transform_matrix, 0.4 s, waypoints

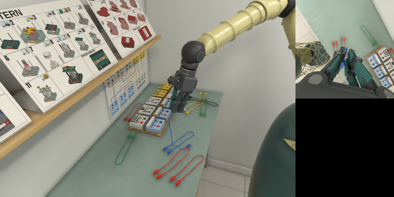R 522 84 1170, 10 25 -96, 93 -35 0, 11. Base. Camera 14 616 1647, 69 -52 -51, -63 -77 -6
matrix: 0.340 0.935 0.101 0.522 0.900 -0.355 0.254 0.084 0.273 0.004 -0.962 1.170; gripper: 0.011
base: 0.000 0.000 0.000

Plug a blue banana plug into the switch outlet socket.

matrix: 0.414 0.895 0.167 0.518 0.832 -0.446 0.330 0.124 0.370 0.003 -0.929 1.245; gripper: 0.000
